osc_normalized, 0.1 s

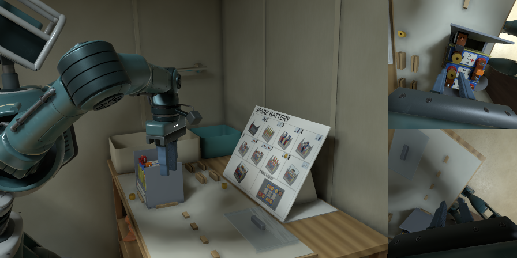R 366 -209 1000, -2 1 -100, -71 -70 1, 28. L 445 122 928, 0 0 -100, -100 -2 0, 28. Base. Camera 158 -999 1289, 32 92 -23, 94 -34 -5

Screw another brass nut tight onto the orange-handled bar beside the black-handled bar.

[0.000, 0.000, 0.000, 0.000, 0.000, 0.000, 0.49, 0.000, 0.000, 0.000, 0.000, 0.000, 0.000, 0.97, 0.000, 0.000, 0.000]
